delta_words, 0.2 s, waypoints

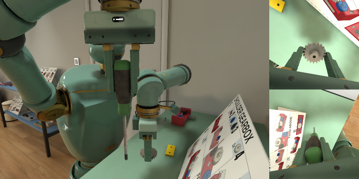R -22 53 266, 0 100 0, -100 0 8, 29. L 36 292 415, 0 100 1, -9 1 -100, 53. Base. Camera 399, 0 22 98, 100 2 0

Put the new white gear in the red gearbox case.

R up 1 away 1 close 9 L right 0 close 10 B501499544
